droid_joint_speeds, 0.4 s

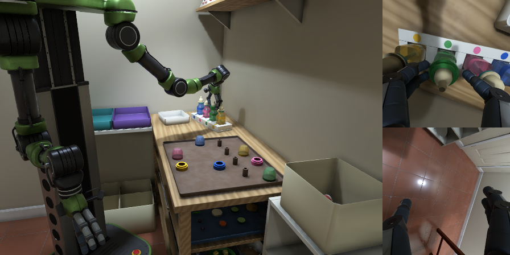R joints 14 -11 117 0 -103 0, 471 -320 830, 66 -17 -73, 71 -18 68, 126, tips 0 -75 146, 12 74 147, -12 74 147. L joints 70 42 63 -40 -99 -102, 228 832 931, 1 -1 -100, -92 40 -1, 60, tips 0 39 145, 12 -38 147, -12 -38 147. Torso joints 618. Base. Camera 994 -642 1350, -51 80 -32, 84 54 0

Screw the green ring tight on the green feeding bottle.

[0.00, 0.00, 0.00, 0.00, 0.00, 0.00, 0.00, 0.000, 0.000, 0.000, 0.000, 0.000, 0.000, 0.000, 0.000, 0.000, 0.00, 0.06, -0.11, 0.00, -0.14, 0.25, 0.52, 0.000, 0.000, 0.000, 0.000, 0.000, 0.000, 0.000, 0.000, 0.000, 0.000, 0.000, 0.000, 0.000]
